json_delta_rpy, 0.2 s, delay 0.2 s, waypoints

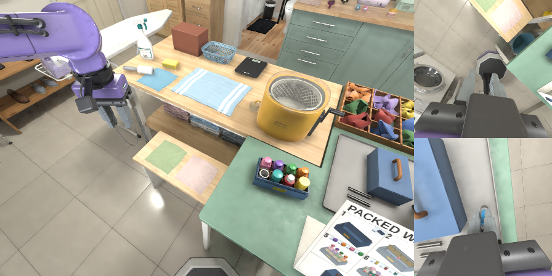R 357 -802 83, 21 -13 -97, -52 -85 0, 9. L 451 220 393, 0 0 -100, 0 -100 0, 31. Base. Head 0 52. Camera 125 0 740, 62 0 -79, 0 -100 0

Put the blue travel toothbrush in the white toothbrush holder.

{"right": {"position": {"x": 0.0, "y": 0.0, "z": 6.0}, "grip": 0.00}, "left": {"position": {"x": 0.3, "y": -0.2, "z": 0.0}, "rotation": {"roll": 0.0, "pitch": -0.1, "yaw": 0.6}}, "head": {"pan": 0.1, "tilt": 0.0}}
